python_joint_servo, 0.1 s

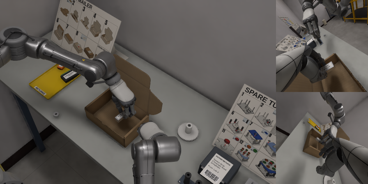R joints 21 38 -1 128 70 -88 -27, 565 -245 165, 25 9 -96, 34 93 17, 36, tips 14 25 134, 26 76 135, 7 77 135, -11 44 71. L joints 79 35 -77 94 99 -47 -23, 627 -63 122, 0 -3 -100, 1 100 -3, 17, tips 16 -32 134, 26 -65 136, 7 -66 135, -11 -46 60. Torso joints 762. Base. Camera 61 -630 1202, 49 42 -76, 65 -76 0
right.servo_j([0.370, 0.665, -0.011, 2.232, 1.229, -1.543, -0.478])
right.gripper.move(0.036)
right.move_thumb(0.014, 0.025, 0.134)
right.move_index(0.026, 0.076, 0.135)
right.move_middle(0.007, 0.077, 0.135)
right.move_ring(-0.011, 0.044, 0.071)
left.servo_j([1.375, 0.616, -1.341, 1.643, 1.721, -0.824, -0.400])
left.gripper.move(0.017)
left.move_thumb(0.016, -0.032, 0.134)
left.move_index(0.026, -0.065, 0.136)
left.move_middle(0.007, -0.066, 0.135)
left.move_ring(-0.011, -0.046, 0.060)
torso.move(0.762)
base.move(0.000, 0.000, 0.000)

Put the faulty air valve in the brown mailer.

right.servo_j([0.371, 0.665, -0.012, 2.232, 1.229, -1.544, -0.478])
right.move_middle(0.007, 0.076, 0.135)
right.move_ring(-0.011, 0.044, 0.070)
left.servo_j([1.335, 0.593, -1.354, 1.616, 1.693, -0.803, -0.423])
left.gripper.move(0.002)
left.move_thumb(0.013, -0.048, 0.129)
left.move_index(0.025, -0.057, 0.133)
left.move_middle(0.007, -0.057, 0.131)
